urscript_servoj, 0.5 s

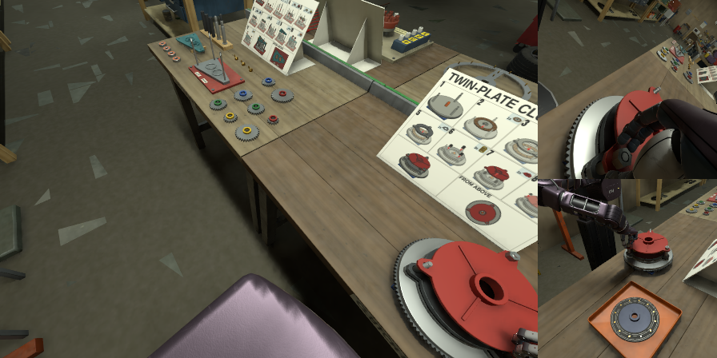R joints 104 72 -122 105 128 -57 -77, 396 -251 976, -1 0 -100, -2 100 0, 28, tips 13 19 104, 20 59 105, 5 60 105, -8 34 55, -18 33 50. Torso joints 715. Base. Head 50 55. Camera 97 52 1426, 37 44 -82, 77 -64 0
servoj([1.8210, 1.2642, -2.1357, 1.8303, 2.2313, -0.9989, -1.3445])
rq_move(166)
set_thumb([0.013, 0.019, 0.104])
set_index([0.020, 0.059, 0.105])
set_middle([0.005, 0.060, 0.105])
set_ring([-0.008, 0.034, 0.055])
set_little([-0.018, 0.033, 0.050])
set_torso([0.715])
set_base([0.000, 0.000, 0.0000])
set_head([0.8721, 0.9584])

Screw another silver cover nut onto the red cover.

servoj([1.8695, 0.9144, -2.2991, 1.5934, 2.3650, -1.4195, -2.1823])
rq_move(167)
set_torso([0.717])
